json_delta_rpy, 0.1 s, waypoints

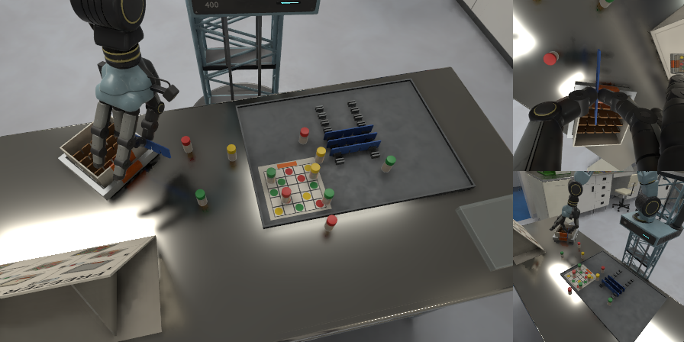R 580 -194 997, 21 -7 -98, 85 -48 21, 0, tips 0 -13 175, 30 107 171, 0 8 177, -30 97 176. Camera 1022 31 1583, -51 2 -86, 4 100 0

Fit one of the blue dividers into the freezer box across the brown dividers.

{"arm": {"position": {"x": -0.5, "y": -90.6, "z": 1.1}, "rotation": {"roll": -0.6, "pitch": -0.7, "yaw": -3.1}, "thumb": {"thumb_x": 0.0, "thumb_y": 6.6, "thumb_z": -2.6}, "index": {"index_x": 0.0, "index_y": 2.7, "index_z": -1.8}, "middle": {"middle_x": 0.0, "middle_y": -8.4, "middle_z": -3.7}, "ring": {"ring_x": 0.0, "ring_y": -0.4, "ring_z": 0.2}}}
